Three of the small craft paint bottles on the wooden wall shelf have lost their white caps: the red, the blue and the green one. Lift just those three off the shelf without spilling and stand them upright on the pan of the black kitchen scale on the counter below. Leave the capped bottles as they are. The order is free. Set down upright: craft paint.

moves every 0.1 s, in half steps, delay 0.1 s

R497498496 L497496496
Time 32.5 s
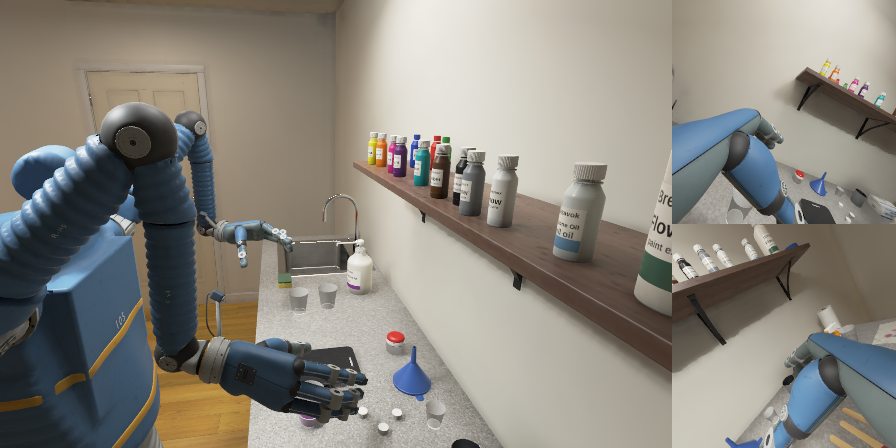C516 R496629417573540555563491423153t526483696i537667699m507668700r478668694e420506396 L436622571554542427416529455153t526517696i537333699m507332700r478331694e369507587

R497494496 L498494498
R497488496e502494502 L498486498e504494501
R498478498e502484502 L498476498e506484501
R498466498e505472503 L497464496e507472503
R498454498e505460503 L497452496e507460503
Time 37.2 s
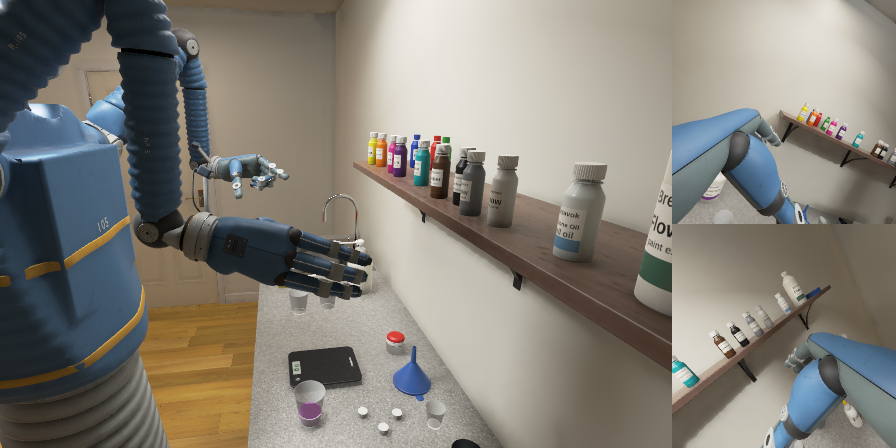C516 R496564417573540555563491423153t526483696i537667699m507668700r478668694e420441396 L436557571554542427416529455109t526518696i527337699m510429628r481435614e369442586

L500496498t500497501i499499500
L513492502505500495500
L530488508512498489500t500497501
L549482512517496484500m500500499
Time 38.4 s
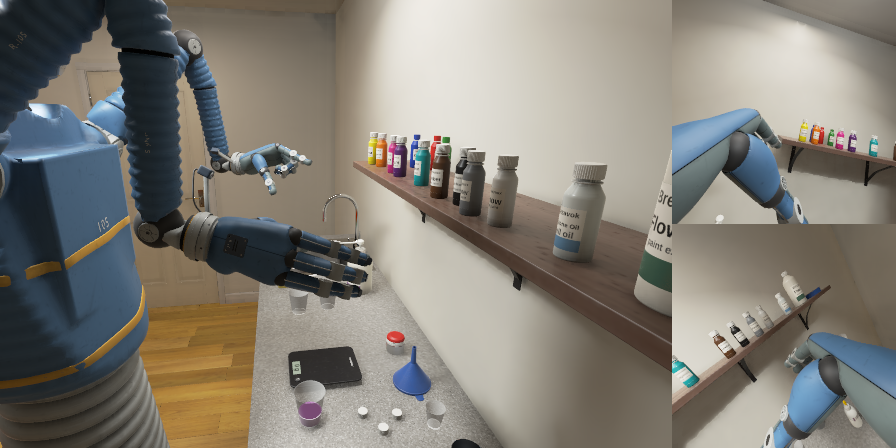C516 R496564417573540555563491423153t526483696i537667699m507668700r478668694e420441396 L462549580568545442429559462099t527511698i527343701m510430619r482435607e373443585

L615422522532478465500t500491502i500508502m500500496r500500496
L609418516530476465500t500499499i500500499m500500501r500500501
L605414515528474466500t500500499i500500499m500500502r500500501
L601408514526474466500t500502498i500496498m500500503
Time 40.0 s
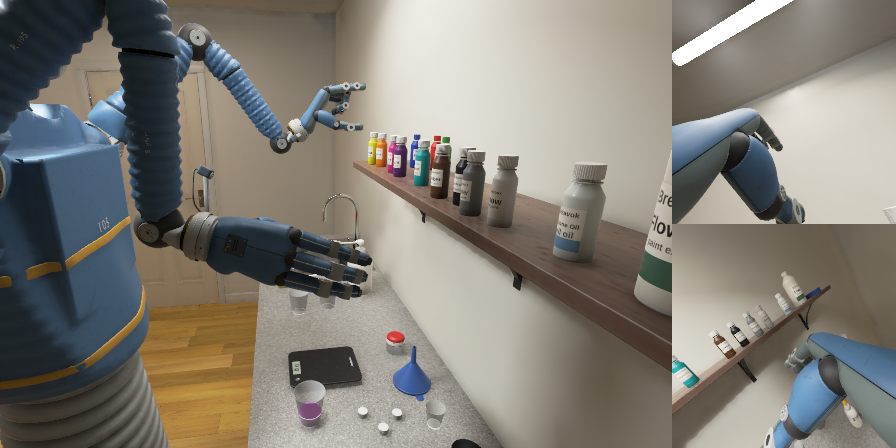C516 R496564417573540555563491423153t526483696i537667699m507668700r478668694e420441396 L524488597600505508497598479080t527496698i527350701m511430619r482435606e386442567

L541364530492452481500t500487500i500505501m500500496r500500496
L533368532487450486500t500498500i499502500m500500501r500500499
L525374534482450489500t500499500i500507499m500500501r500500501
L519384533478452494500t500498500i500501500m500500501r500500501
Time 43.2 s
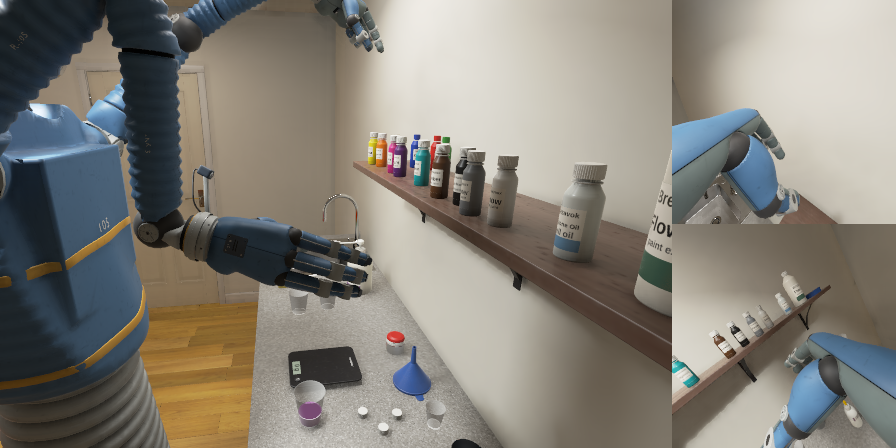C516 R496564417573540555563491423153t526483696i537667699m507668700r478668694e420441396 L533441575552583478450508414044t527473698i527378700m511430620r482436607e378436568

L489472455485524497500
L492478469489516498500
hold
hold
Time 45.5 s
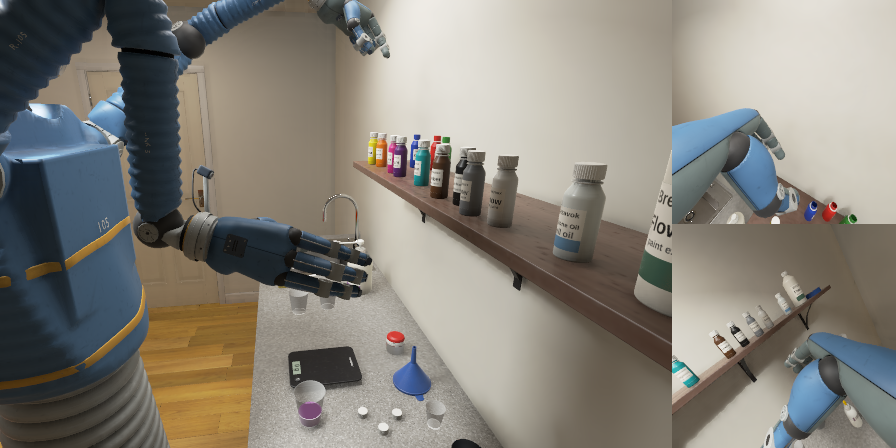C516 R496564417573540555563491423153t526483696i537667699m507668700r478668694e420441396 L535450562548579462438501422042t527472698i527378700m511430620r482436607e378440575

L541634461e541534502
L537630462e545534499
L535626460e548534494
L534626456e553534487
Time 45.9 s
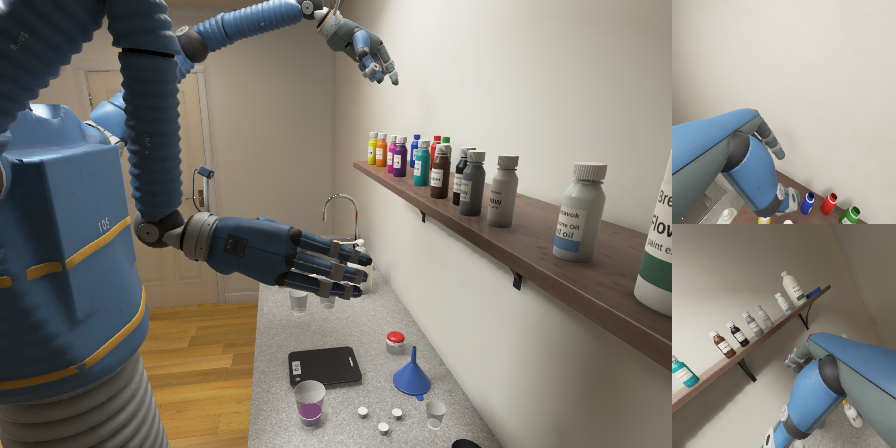C516 R496564417573540555563491423153t526483696i537667699m507668700r478668694e420441396 L543471556548579462438501422042t527472698i527378700m511430620r482436607e380443577

L538628456e558536482
L538626456e561538477
L535622460e561538477
L530602467e555536479
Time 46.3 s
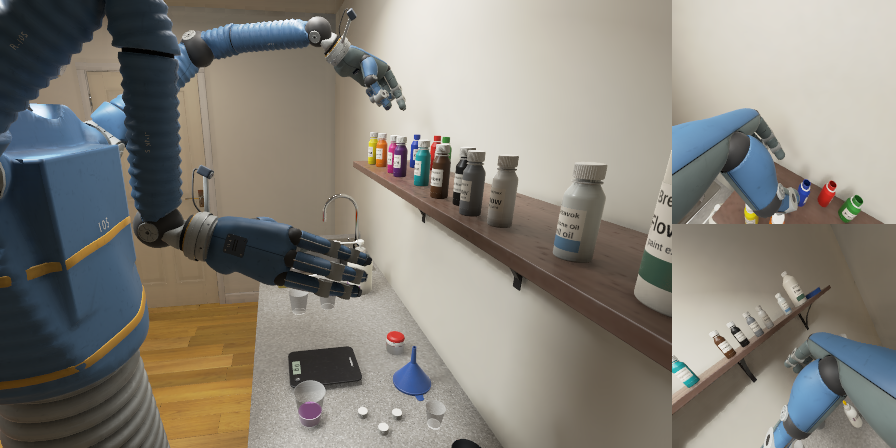C516 R496564417573540555563491423153t526483696i537667699m507668700r478668694e420441396 L549491550548579462437500422042t527472698i527378700m511430620r482436607e385446576

L521576475
L511544483
hold
hold
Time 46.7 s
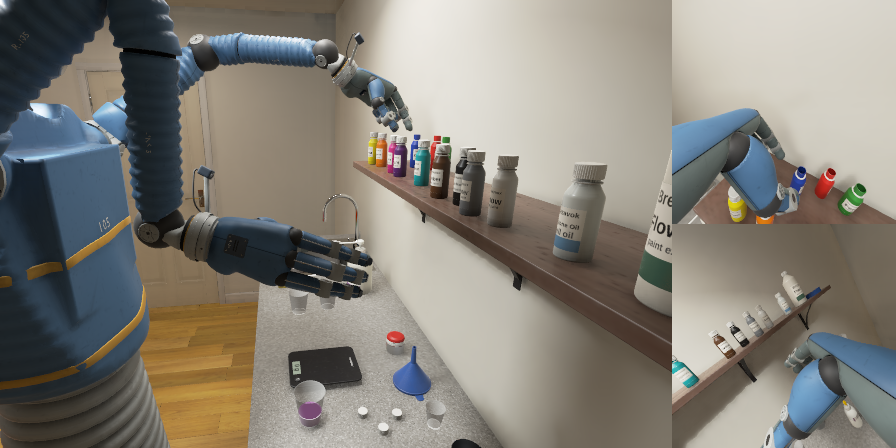C516 R496564417573540555563491423153t526483696i537667699m507668700r478668694e420441396 L554505546548579462437500422042t527472698i527378700m511430620r482436607e390449574

hold
hold
hold
hold
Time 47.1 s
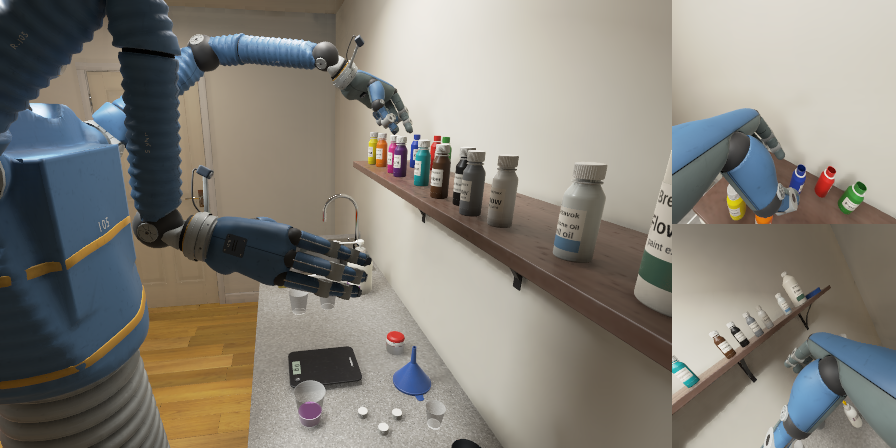C516 R496564417573540555563491423153t526483696i537667699m507668700r478668694e420441396 L553506546548579462438501422042t527472698i527378700m511430620r482436607e391449574

hold
L498496498
hold
hold
L496496499
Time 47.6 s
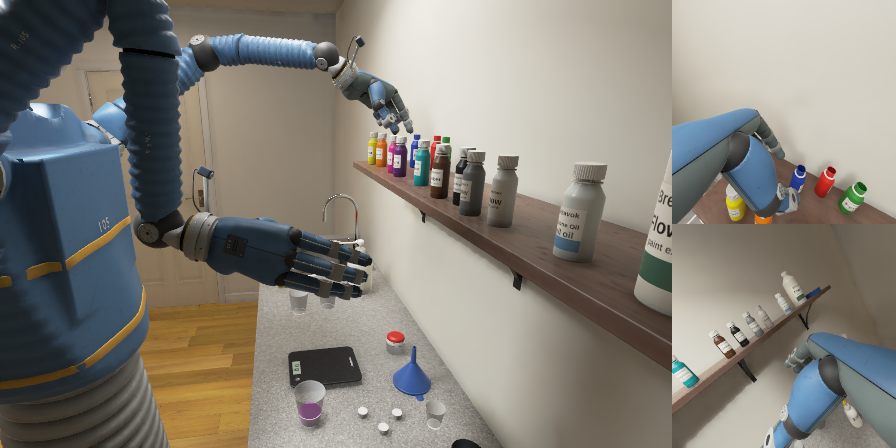C516 R496564417573540555563491423153t526483696i537667699m507668700r478668694e420441396 L554506546548579462437500422042t527472698i527378700m511430620r482436607e391449574

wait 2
L507504494
L518516490
L532530485
L541544481
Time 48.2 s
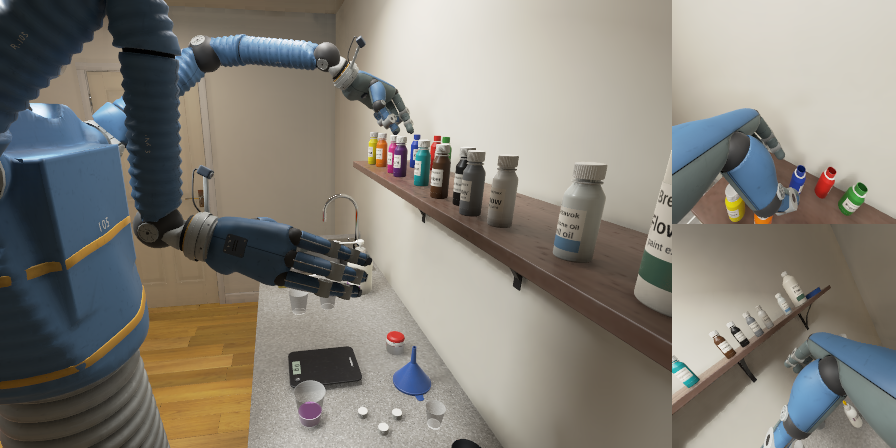C516 R496564417573540555563491423153t526483696i537667699m507668700r478668694e420441396 L555507546548579462437500422042t527472698i527378700m511430620r482436607e392450573

L545550479500500500500
L542548477
L532540479
L523530481
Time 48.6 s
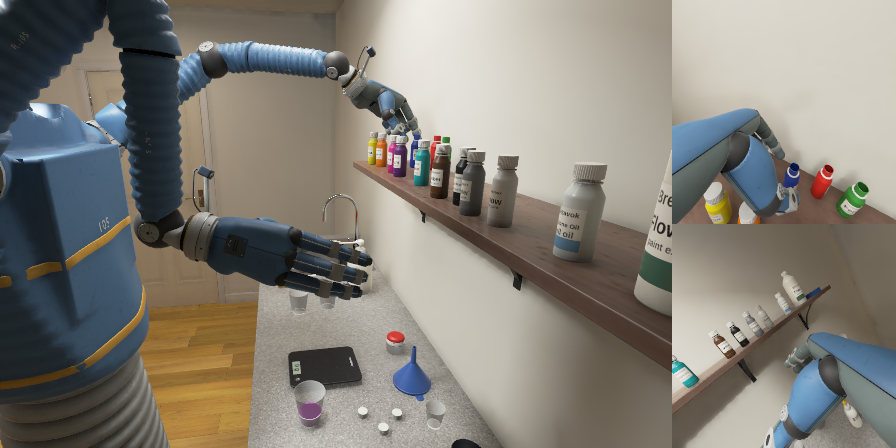C516 R496564417573540555563491423153t526483696i537667699m507668700r478668694e420441397 L562514544547580462437500422042t527472698i527378700m511430620r482436607e399455569

L509518486
L502508491502500498500
hold
Lt500494500i500505500
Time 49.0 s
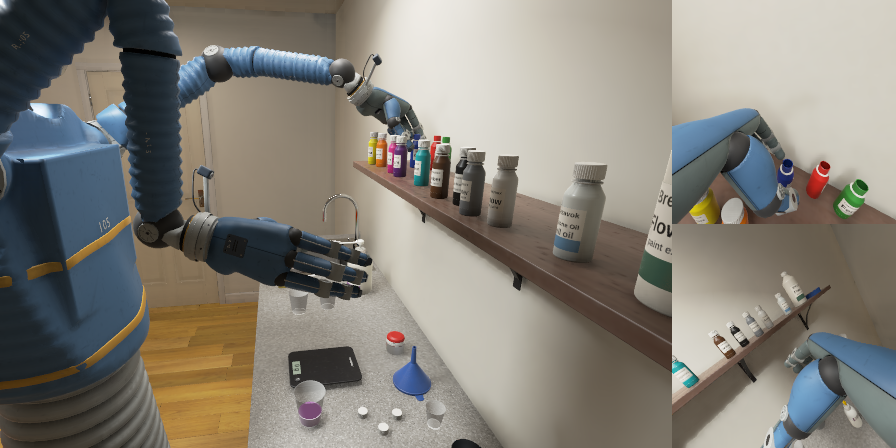C516 R496564416573540555563491423153t526483696i537667699m507668700r478668694e420441397 L565519542547580462437500422042t527472698i527378700m511430620r482436607e402458567

Lt500493500i500506500
Li500506500
Lt500494500i500506500
Lt500495500i500506500
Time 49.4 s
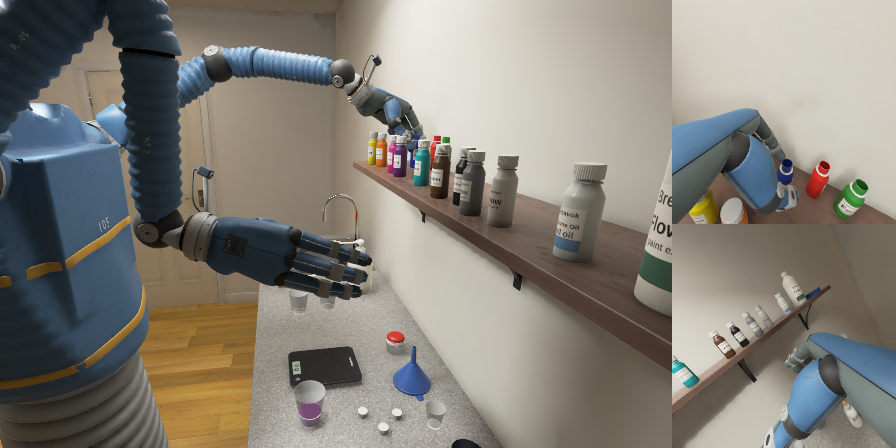C516 R496564416573540555563491423153t526483696i537667699m507668700r478668694e420441396 L565519541547579462437500422034t527466698i527383700m511430620r482436607e402458567

Lt500495500i501506500
Lt500496500i501506500
Lt500496500i501506500
Li500506500
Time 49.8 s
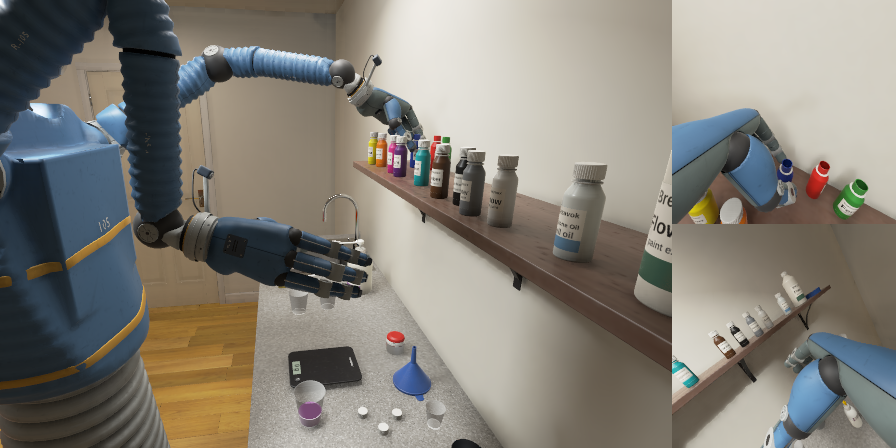C516 R496564416573540555563491423153t526483696i537667699m507668700r478668694e420441396 L565519541547579462437500422025t527461698i528389700m511430620r482436607e402458567

Lt500497500i500506500
Lt500497500i500506500
Lt500496500i501506500
Lt500496500i501506500
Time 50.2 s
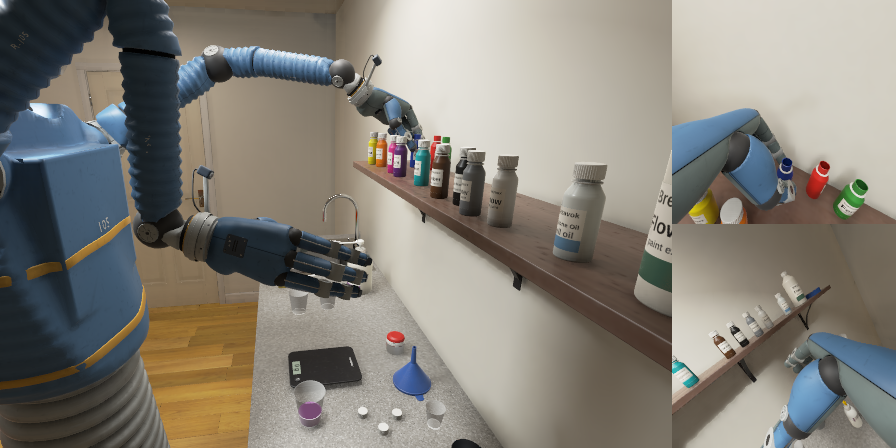C516 R496564416573540555563491423153t526483696i537667699m507668700r478668694e420441396 L565519541547579462437500422018t527457698i528397700m511430620r482436607e402458567

Lt499500500i500502500
Lt500497499i500504498m500500498r500500498
Lt501493498i501507497m500501495r500500495
Lt501491498i501508498
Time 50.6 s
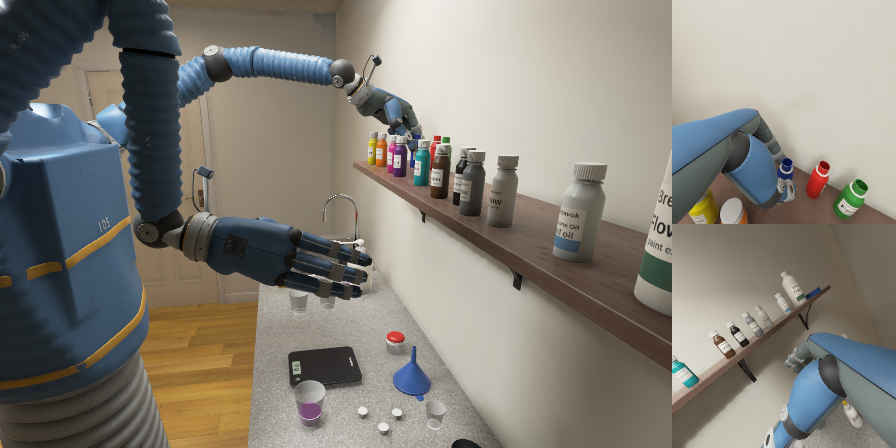C516 R496564416573540555563491423153t526483696i537667699m507668700r478668694e420441396 L565519541547579462437500422016t526457698i529400700m511430620r482436607e402458567

Lm500501495r500500495
Lm500500495r500500495
Lm500500495
Li501507498m500500495r500499495
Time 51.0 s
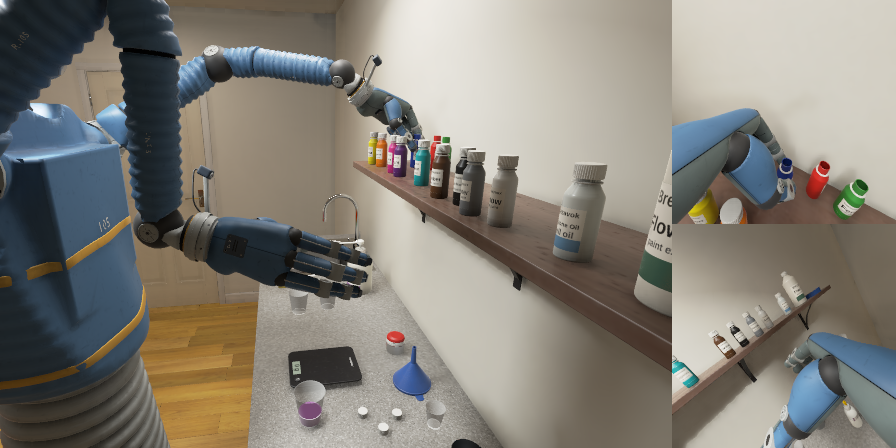C516 R496564416573540555563491423153t526483696i537667699m507668700r478668694e420441396 L566519541547579462437500422014t526456698i529401700m511431613r482435600e402458567

Lm500500495r500499496
Lm500500495r500499496
L495492497m500500495r500499496
L491478496
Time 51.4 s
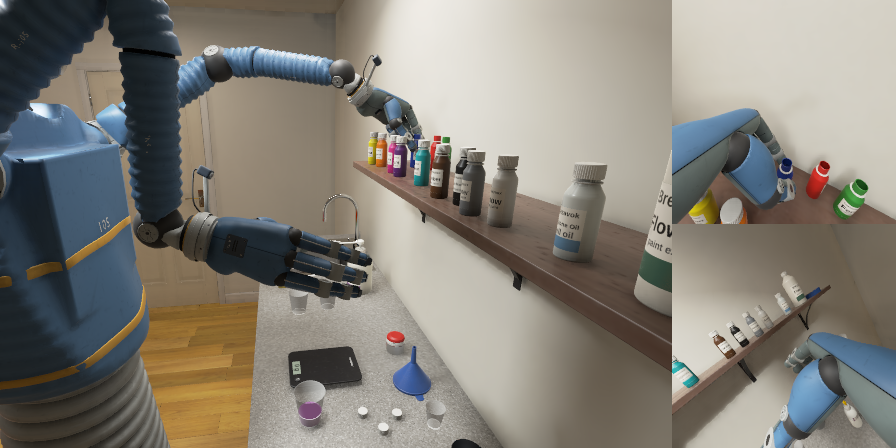C516 R496564416573540555563491423153t526483696i537667699m507668700r478668694e420441396 L565519541547579462437500422014t526456698i529401700m511430607r482434595e402458567

L486458493m500499497r500498497
L479430488
L471406486m500498498r500498498
L464384483
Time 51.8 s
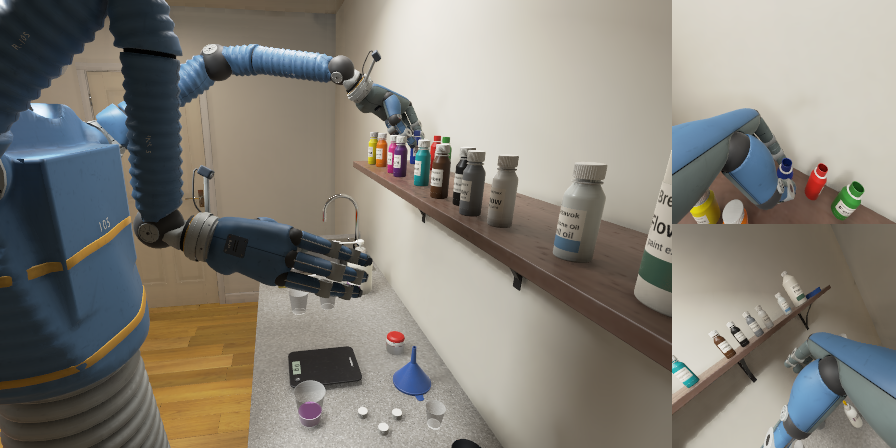C516 R496564417573540555563491423153t526483696i537667699m507668700r478668694e420441396 L565515541548579462437501422015t526456698i529401700m511430603r482432591e401456567

L455370481e487474478
L444374477e480466480
L431388471
L411416463
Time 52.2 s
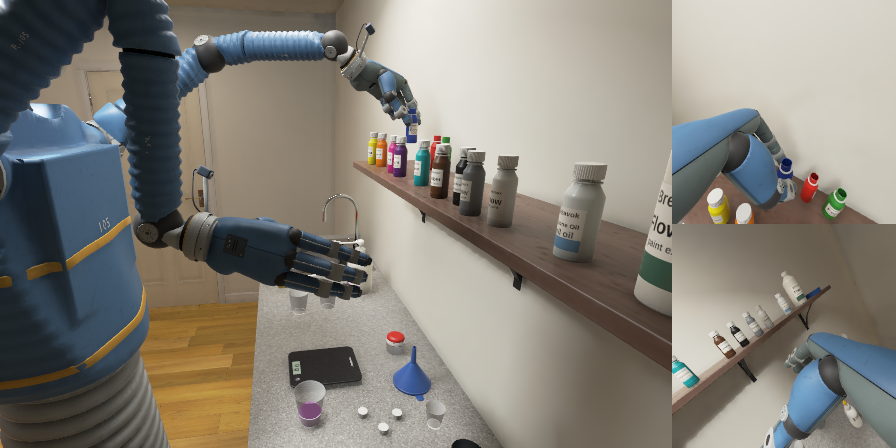C516 R496564417573540555563491423153t526483696i537667699m507668700r478668694e420441396 L559497539548579462437501422015t526456698i529401700m511428602r482431590e396450566

L390442453
L372468444
L361484439500500502500
L359494437
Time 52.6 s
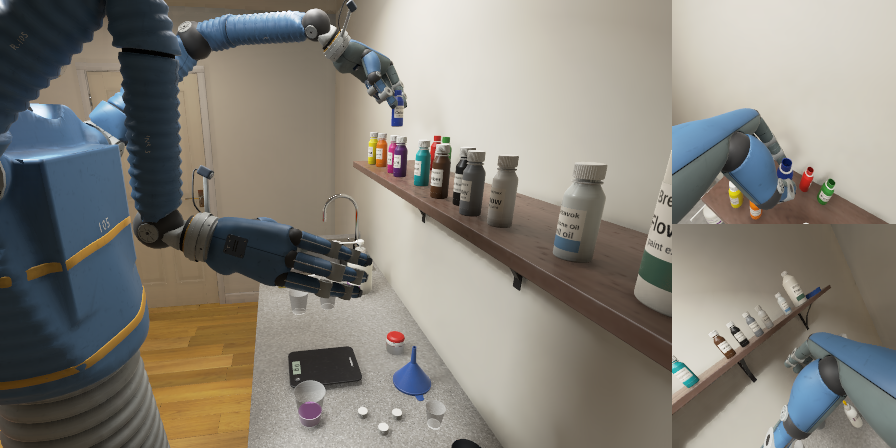C516 R496564416573540555563491423153t526483696i537667699m507668700r478668694e420441396 L545487533549579463438501422015t526456698i529401700m511428602r482431590e384440568

L363506440e428458507
L378528441e443466501
L396554442
L417588441
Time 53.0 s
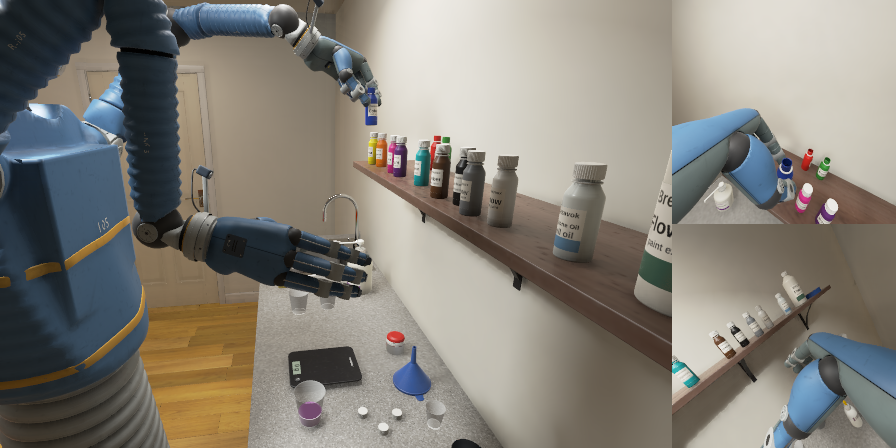C516 R496564416573540555563491423153t526483696i537667699m507668700r478668694e420441396 L524486523550578463438502421015t526456698i529401700m511428602r482431590e368431570

L435616442
L454638446
L468650451
L477652460499500504500t502491498
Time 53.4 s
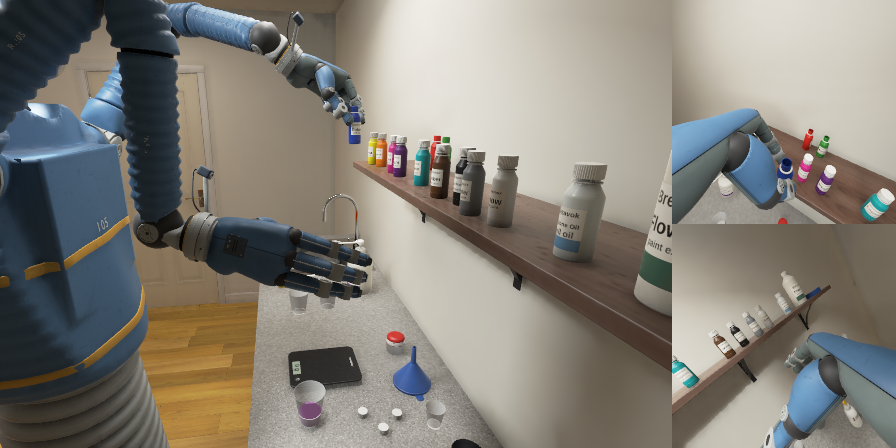C516 R496564416573540555563491423153t526483696i537667699m507668700r478668694e420441396 L514501515549579463438502421016t526456698i529401700m511428602r482431590e364427567

L482652463
L487650466
L490650463
L492648463
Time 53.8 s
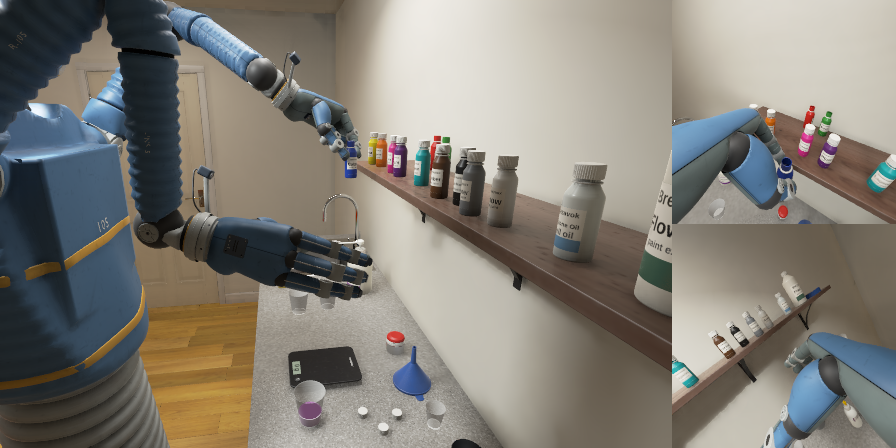C516 R496564416573540555563491423153t526483696i537667699m507668700r478668694e420441396 L511525509549579463438501421015t527456698i529400700m511428602r482431590e372429562

L490646463
L488646464
L489646466500498500500
L489648466
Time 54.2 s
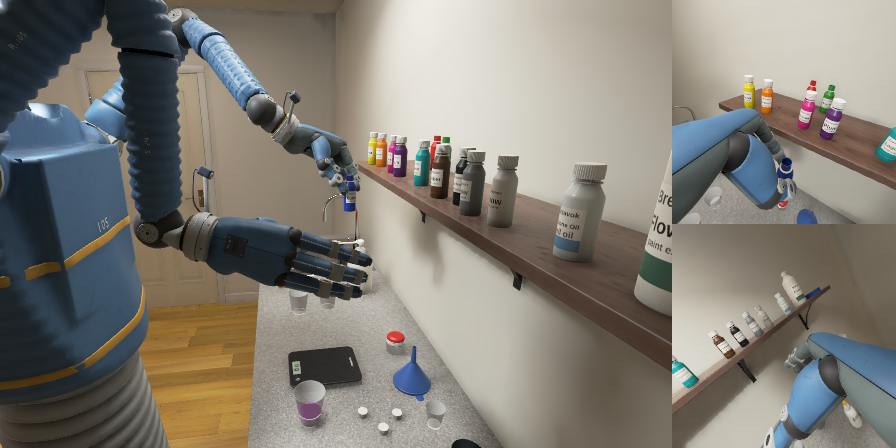C516 R496564416573540555563491423153t526483696i537667699m507668700r478668694e420441397 L511548504548579463438501421015t527455698i529400700m511428602r482431590e384435558

L491648465
L493650467
L494650469
L492648471
